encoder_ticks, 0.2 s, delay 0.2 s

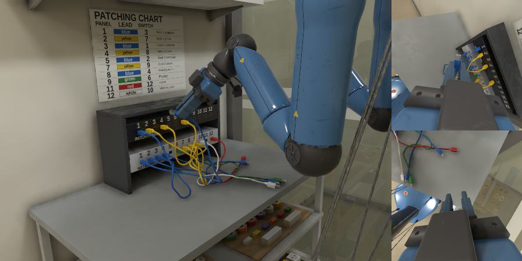R joints 32 -7 136 17 -111 -61, 386 -340 219, 38 7 -92, 56 -81 17, 24. L joints -24 -4 137 -34 -98 67, 469 174 284, 64 31 -70, 71 -60 38, 14. Torso joints 755. Base. Camera -140 761 437, 67 -70 -24, -73 -69 -4
2418,1963,3598,2236,788,1355,24,1771,2001,3602,1666,933,2813,14,755,0,0,2048

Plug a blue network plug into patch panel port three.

2417,1964,3597,2236,788,1355,24,1830,2130,3474,1817,929,2481,0,755,0,0,2048
